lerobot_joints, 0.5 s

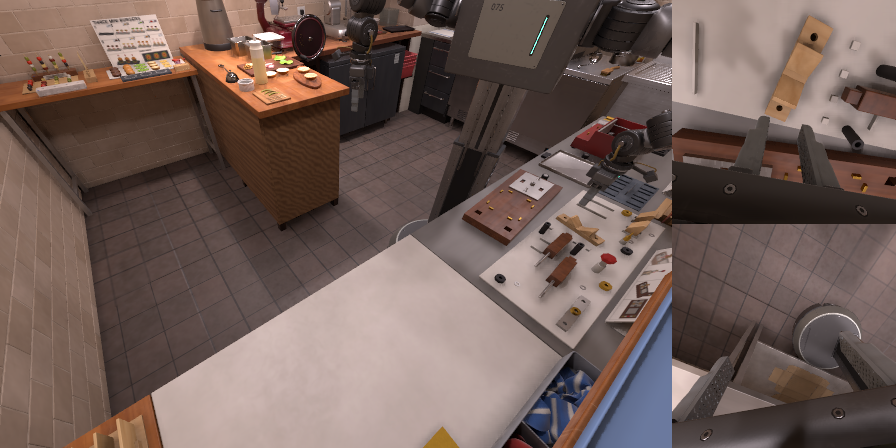R joints 120 51 -124 125 -71 10 -135, 431 -349 1186, 0 0 -100, -91 -42 0, 110. L joints 84 81 -139 138 -47 -38 27, 190 426 981, 0 -1 -100, 97 -26 0, 31. Torso joints 939. Base. Camera 1270 210 1580, -56 -43 -71, -62 79 0
{"right_j1.pos": 120.2, "right_j2.pos": 50.9, "right_j3.pos": -124.4, "right_j4.pos": 124.8, "right_j5.pos": -71.2, "right_j6.pos": 9.6, "right_j7.pos": -134.9, "right_grip.pos": 100, "left_j1.pos": 83.9, "left_j2.pos": 81.5, "left_j3.pos": -138.7, "left_j4.pos": 138.2, "left_j5.pos": -47.0, "left_j6.pos": -37.8, "left_j7.pos": 26.6, "left_grip.pos": 28, "t1.pos": 939.1, "forward.pos": 0.0, "left.pos": 0.0, "turn_left.pos": 0.0}

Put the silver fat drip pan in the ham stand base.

{"right_j1.pos": 120.2, "right_j2.pos": 51.0, "right_j3.pos": -124.4, "right_j4.pos": 124.6, "right_j5.pos": -71.2, "right_j6.pos": 9.5, "right_j7.pos": -135.1, "right_grip.pos": 100, "left_j1.pos": 73.1, "left_j2.pos": 106.7, "left_j3.pos": -122.5, "left_j4.pos": 121.8, "left_j5.pos": -44.4, "left_j6.pos": -18.7, "left_j7.pos": -41.7, "left_grip.pos": 28, "t1.pos": 939.2, "forward.pos": 0.0, "left.pos": 0.0, "turn_left.pos": 0.0}
